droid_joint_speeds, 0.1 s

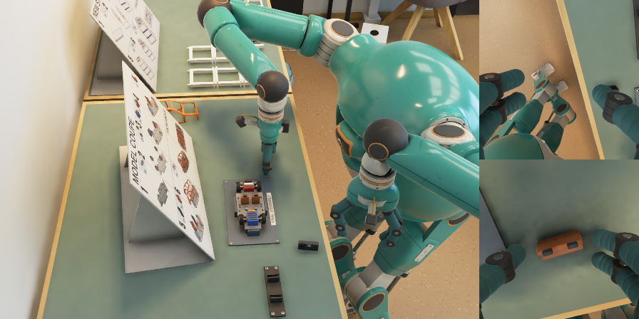R joints 125 56 -82 131 -77 85 39, 344 -80 25, -2 -7 -100, -48 -88 7, 59, tips 0 -39 145, 12 37 146, -12 37 146. L joints 119 110 -59 129 -57 104 14, 335 327 170, 0 0 -100, 79 -62 0, 60, tips 0 39 146, 12 -38 147, -12 -38 147. Torso joints 375. Base. Camera 827 895 1002, -28 -68 -67, -93 38 1

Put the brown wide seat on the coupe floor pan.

[0.00, 0.00, 0.00, 0.00, 0.00, 0.00, 0.00, 0.64, 0.000, 0.000, 0.000, 0.000, 0.000, 0.000, 0.000, 0.000, 0.000, 0.00, 0.00, 0.00, 0.00, 0.00, 0.00, 0.00, 0.52, 0.000, 0.000, 0.000, 0.000, 0.000, 0.000, 0.000, 0.000, 0.000, 0.000, 0.000, 0.000, 0.00]
